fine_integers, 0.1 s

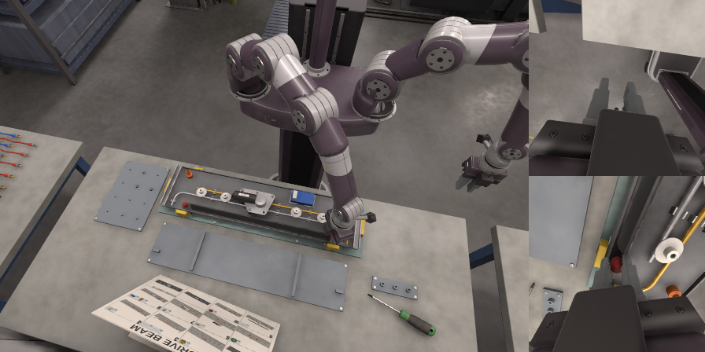R 382 160 60, 0 0 -100, -87 -50 0, 17. L 164 531 161, -1 0 -100, -5 -100 0, 24. Base. Camera 744 38 1015, -48 -14 -87, -23 97 -2
38174,15954,6034,27166,-15689,25,1691,16402,53091,16088,31368,-840,-84,2414,0,0,0

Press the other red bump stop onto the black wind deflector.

38172,15954,5905,27168,-15695,28,0,16402,53102,16073,31358,-841,-86,2414,-12,24,3
